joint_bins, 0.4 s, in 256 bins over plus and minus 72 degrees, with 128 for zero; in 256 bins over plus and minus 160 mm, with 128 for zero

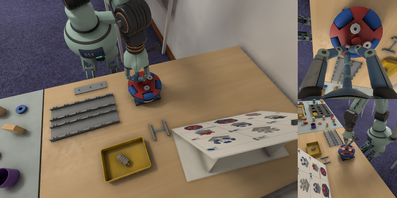R joints -30 21 99 -6 52 38, 413 245 104, 0 0 -100, 100 -7 0, 9, tips 0 -13 146, 11 6 145, -10 6 145. Torso joints 212. Base. Camera 791 215 572, -49 11 -86, 17 98 3

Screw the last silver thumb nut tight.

128 128 127 128 129 36 25 128 128 128 128 128 128 128 128 128 128 128 128 128
